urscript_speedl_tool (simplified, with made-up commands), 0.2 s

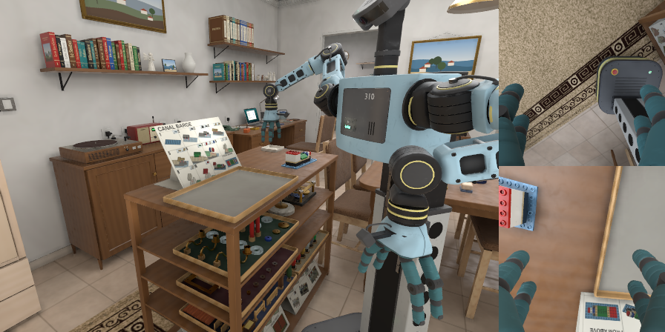R 104 243 1359, 1 100 -1, -44 0 -90, 103, tips 19 -60 132, 19 59 132, -19 59 132, -19 -59 131. L 258 351 427, 0 100 0, -30 0 96, 112, tips 19 66 131, 19 -66 131, -19 -66 131, -19 66 131. Base. Camera 421, 0 27 96, 100 2 0

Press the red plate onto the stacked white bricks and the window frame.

right: speedl(in_tool([-0.010, 0.019, -0.008, 0.00, 0.00, -0.06]), a=5)
right: rq_move(0)
right: set_thumb([0.000, -0.009, -0.005])
right: set_index([0.000, 0.000, 0.000])
right: set_middle([0.000, 0.000, 0.000])
right: set_ring([0.000, 0.000, 0.000])
left: speedl(in_tool([0.000, 0.000, 0.000, 0.00, 0.00, 0.00]), a=5)
left: rq_move(0)
left: set_thumb([0.000, 0.000, 0.000])
left: set_index([0.000, 0.000, 0.000])
left: set_middle([0.000, 0.000, 0.000])
left: set_ring([0.000, 0.000, 0.000])
set_base([0.000, 0.000, 0.00])
